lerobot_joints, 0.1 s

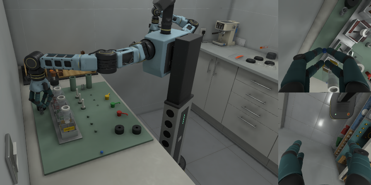R joints 153 84 -128 126 -71 107 133, 339 -331 283, 0 0 -100, 0 100 0, 112, tips 19 -66 131, 19 66 131, -19 66 131, -19 -66 131. L joints 64 103 -69 69 -83 88 -116, 281 702 169, 0 0 -100, 13 -99 0, 9, tips 19 12 131, 19 -13 131, -19 -8 129, -19 8 129. Torso joints 734. Base. Camera -582 1136 736, 50 -72 -48, -80 -60 6
{"right_j1.pos": 152.7, "right_j2.pos": 84.5, "right_j3.pos": -127.7, "right_j4.pos": 126.0, "right_j5.pos": -70.7, "right_j6.pos": 106.8, "right_j7.pos": 132.5, "right_grip.pos": 100, "right_thumb_x.pos": 18.6, "right_thumb_y.pos": -65.8, "right_thumb_z.pos": 131.2, "right_index_x.pos": 18.6, "right_index_y.pos": 65.7, "right_index_z.pos": 131.2, "right_middle_x.pos": -18.6, "right_middle_y.pos": 65.7, "right_middle_z.pos": 131.2, "right_ring_x.pos": -18.6, "right_ring_y.pos": -65.7, "right_ring_z.pos": 131.2, "left_j1.pos": 64.0, "left_j2.pos": 103.3, "left_j3.pos": -68.9, "left_j4.pos": 68.8, "left_j5.pos": -83.2, "left_j6.pos": 87.8, "left_j7.pos": -116.2, "left_grip.pos": 8, "left_thumb_x.pos": 18.8, "left_thumb_y.pos": 12.0, "left_thumb_z.pos": 131.2, "left_index_x.pos": 18.6, "left_index_y.pos": -13.0, "left_index_z.pos": 131.2, "left_middle_x.pos": -18.6, "left_middle_y.pos": -8.5, "left_middle_z.pos": 129.3, "left_ring_x.pos": -18.6, "left_ring_y.pos": 7.6, "left_ring_z.pos": 129.4, "t1.pos": 733.6, "forward.pos": 0.0, "left.pos": 0.0, "turn_left.pos": 0.0}

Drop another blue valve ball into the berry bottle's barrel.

{"right_j1.pos": 152.7, "right_j2.pos": 84.5, "right_j3.pos": -127.7, "right_j4.pos": 126.0, "right_j5.pos": -70.7, "right_j6.pos": 106.8, "right_j7.pos": 132.5, "right_grip.pos": 100, "right_thumb_x.pos": 18.6, "right_thumb_y.pos": -65.8, "right_thumb_z.pos": 131.2, "right_index_x.pos": 18.6, "right_index_y.pos": 65.7, "right_index_z.pos": 131.2, "right_middle_x.pos": -18.6, "right_middle_y.pos": 65.7, "right_middle_z.pos": 131.2, "right_ring_x.pos": -18.6, "right_ring_y.pos": -65.7, "right_ring_z.pos": 131.2, "left_j1.pos": 65.4, "left_j2.pos": 105.1, "left_j3.pos": -62.9, "left_j4.pos": 80.7, "left_j5.pos": -84.3, "left_j6.pos": 94.2, "left_j7.pos": -105.4, "left_grip.pos": 0, "left_thumb_x.pos": 18.8, "left_thumb_y.pos": 8.0, "left_thumb_z.pos": 129.7, "left_index_x.pos": 18.6, "left_index_y.pos": -6.5, "left_index_z.pos": 128.5, "left_middle_x.pos": -18.6, "left_middle_y.pos": -8.4, "left_middle_z.pos": 128.7, "left_ring_x.pos": -18.6, "left_ring_y.pos": 7.2, "left_ring_z.pos": 128.8, "t1.pos": 733.7, "forward.pos": -0.1, "left.pos": 0.0, "turn_left.pos": 0.0}
